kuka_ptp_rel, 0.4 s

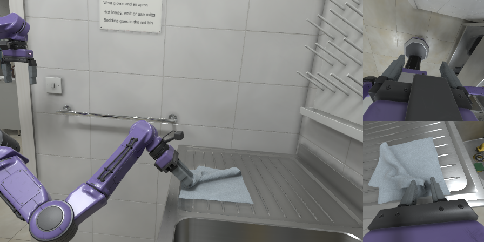R joints 137 131 77 108 -13 115 12, 210 -791 935, 1 -74 -67, -100 -1 0, 35. L joints 149 -11 65 47 28 -138 107, 416 -80 1195, 0 0 -100, 0 -100 0, 94. Torso joints 627. Camera -516 -788 1302, 97 4 -23, 6 -100 7

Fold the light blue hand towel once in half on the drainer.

R: PTP_REL {A1 -2.94, A2 -3.82, A3 5.74, A4 -0.55, A5 1.09, A6 5.92, A7 -4.97}
R: GRIP(40.0)
L: PTP_REL {A1 -0.02, A2 -0.08, A3 -0.01, A4 -0.11, A5 0.07, A6 -0.08, A7 0.05}
